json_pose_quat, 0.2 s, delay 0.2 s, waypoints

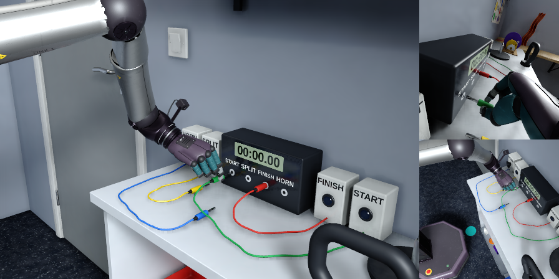R 653 -38 51, 45 -20 -87, 11 -95 28, 2, tips 17 34 125, 16 58 126, 7 45 64, -10 43 56, -22 42 51. Camera 72 -801 469, 56 76 -32, 81 -59 0
{"arm": {"position": [0.653, -0.038, 0.051], "rotation": [0.125, 0.963, 0.088, 0.221], "gripper": 0.002, "thumb": [0.017, 0.034, 0.125], "index": [0.016, 0.058, 0.126], "middle": [0.007, 0.045, 0.064], "ring": [-0.010, 0.043, 0.056], "little": [-0.022, 0.042, 0.051]}}

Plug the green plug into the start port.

{"arm": {"position": [0.655, -0.038, 0.052], "rotation": [0.118, 0.963, 0.105, 0.218], "gripper": 0.000, "thumb": [0.017, 0.043, 0.122], "index": [0.016, 0.050, 0.123], "middle": [0.007, 0.045, 0.063], "ring": [-0.010, 0.042, 0.056], "little": [-0.022, 0.042, 0.052]}}
